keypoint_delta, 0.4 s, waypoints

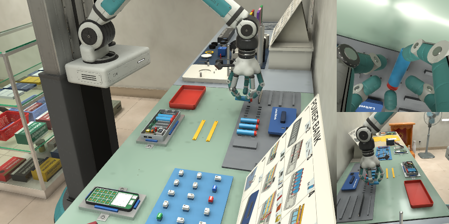R 249 511 1161, -2 100 3, 83 0 56, 41, tips 0 -26 144, 34 -14 146, 15 20 143, -23 26 146, -23 -7 143. Base. Camera 1343, -3 44 90, 100 7 0

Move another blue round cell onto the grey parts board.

R539523521511495480486502463i489507496m500500500r510492496l500500500 B500500500
